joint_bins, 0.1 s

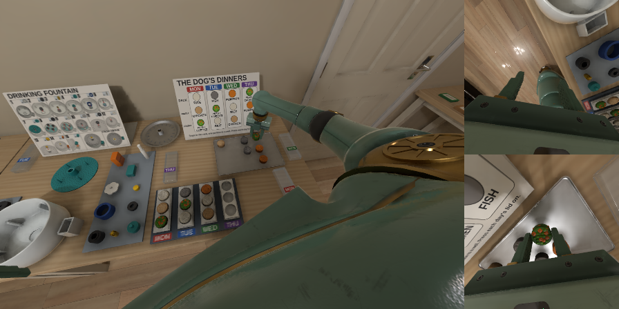R joints 47 43 -49 55 88 -93 84, 500 -450 47, 0 0 -100, -80 -60 0, 39. L joints 103 81 -125 112 -121 79 -146, 349 432 160, 0 0 -100, 40 -91 0, 69. Torso joints 459. Base. Camera 94 -40 637, 50 -32 -80, -54 -84 0

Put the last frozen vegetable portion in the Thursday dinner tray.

125 134 127 149 133 120 140 82 128 128 128 128 128 128 128 160 128 128 128 128
